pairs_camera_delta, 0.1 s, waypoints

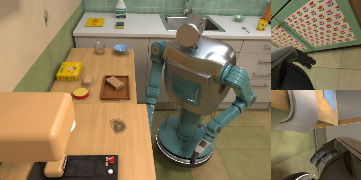R 103 350 1593, 46 57 68, -45 -51 73, 40, tips 15 19 125, 24 74 126, 6 74 125. L 381 419 1288, -3 82 58, 68 -40 61, 96, tips 15 12 123, 21 -106 124, 4 -106 125. Camera 1519, 3 -82 -58

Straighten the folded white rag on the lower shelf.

R: position x=-5 y=-11 z=+1 rotation rx=-1.2 ry=-0.2 rz=+4.1 grip=-1 thumb thumb_x=+0 thumb_y=-1 thumb_z=+0 index index_x=+0 index_y=+0 index_z=+0 middle middle_x=+0 middle_y=+0 middle_z=+0 | L: position x=+0 y=+0 z=+0 rotation rx=-0.1 ry=-0.1 rz=+0.0
